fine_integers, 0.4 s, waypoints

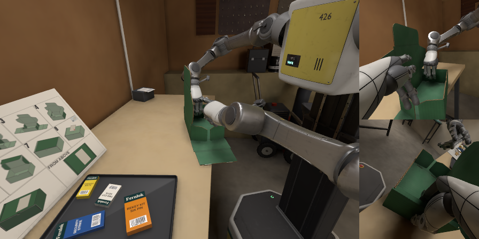R 407 -312 887, 0 -4 -100, 13 99 -4, 3, tips 16 36 134, 23 54 133, 6 56 132, -11 57 130. L 398 -52 967, -29 -59 -75, -51 76 -40, 0, tips 30 -104 101, 29 -155 105, 6 -36 120, -10 -34 112. Camera 636 527 1263, -14 -89 -43, -98 17 -4
40659,-31154,88699,-2069,-31319,690,309,1619,3605,13390,2343,5449,13314,562,5619,13216,-1140,5744,13040,39776,-5228,96715,5860,-25123,7551,0,3038,-10442,10138,2914,-15484,10482,551,-3626,11957,-1021,-3401,11239

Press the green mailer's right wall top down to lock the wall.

40645,-31132,87410,-2092,-31267,613,0,2128,7462,11585,2153,4019,12560,616,5015,12945,-1132,5446,12939,39567,-8210,97465,3910,-27270,6515,0,3010,-10450,10148,2921,-15481,10486,549,-3261,10997,-973,-2865,10131
